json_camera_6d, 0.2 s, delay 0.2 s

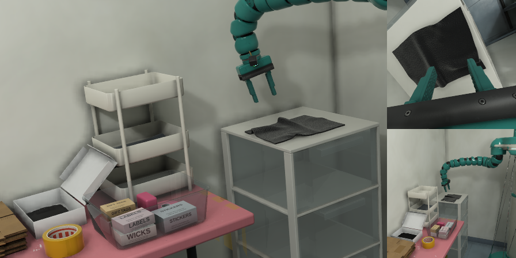R 234 -111 1970, 35 91 21, -92 38 -12, 55. Camera 679, -10 -96 -26
{"arm": {"position": [0.234, -0.111, 1.970], "rotation": [0.192, 0.144, -0.971, -0.916, 0.380, -0.124], "gripper": 0.055}}

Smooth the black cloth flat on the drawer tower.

{"arm": {"position": [0.229, -0.093, 1.978], "rotation": [-0.086, 0.231, -0.969, -0.953, 0.264, 0.147], "gripper": 0.059}}
